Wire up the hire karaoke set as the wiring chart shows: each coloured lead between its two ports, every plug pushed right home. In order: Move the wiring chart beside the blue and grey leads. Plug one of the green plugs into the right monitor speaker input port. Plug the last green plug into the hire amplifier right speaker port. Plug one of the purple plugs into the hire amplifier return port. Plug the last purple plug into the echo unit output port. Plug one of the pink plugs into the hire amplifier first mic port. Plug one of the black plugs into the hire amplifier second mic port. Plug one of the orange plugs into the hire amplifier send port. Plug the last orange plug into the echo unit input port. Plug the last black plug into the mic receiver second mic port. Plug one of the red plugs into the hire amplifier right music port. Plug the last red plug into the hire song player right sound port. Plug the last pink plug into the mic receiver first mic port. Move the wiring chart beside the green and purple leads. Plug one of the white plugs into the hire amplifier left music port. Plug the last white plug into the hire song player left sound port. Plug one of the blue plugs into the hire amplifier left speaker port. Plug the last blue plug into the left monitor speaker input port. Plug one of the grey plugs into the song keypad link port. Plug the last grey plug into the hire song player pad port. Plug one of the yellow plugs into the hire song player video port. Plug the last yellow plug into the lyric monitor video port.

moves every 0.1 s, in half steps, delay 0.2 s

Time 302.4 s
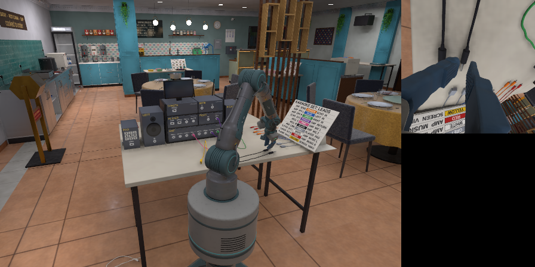C521 R612668625508588547460460583017e560545544

R493514502
R493516502
R493520502502498501500
R493520502
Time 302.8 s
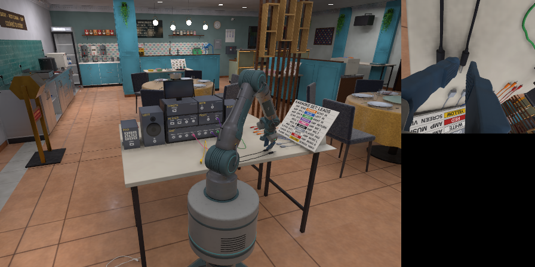C521 R611670626508588547460460583017e561546545

R493518502500498500500
R493512502
R493508502
R494506500502500501497
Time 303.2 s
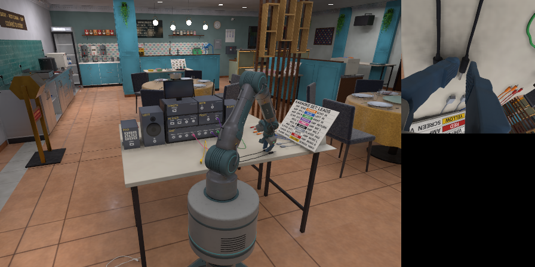C521 R610674627507588547460459582017e562548547

R496506501
R498504499
R498504499
R497504497
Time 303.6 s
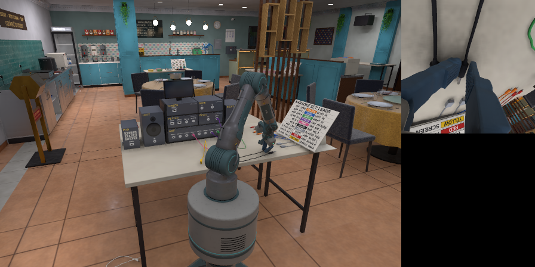C521 R609676628507588548459459582014e563549549

R497506497
R496506499
R496506499500500500487
hold
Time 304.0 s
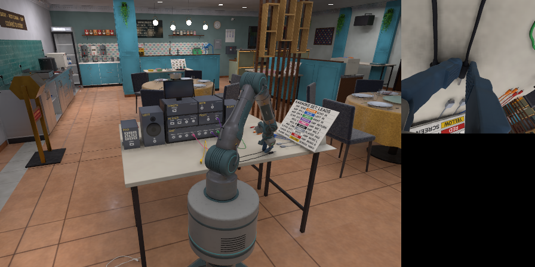C521 R609677628507588548459459582013e563549549

hold
hold
hold
hold
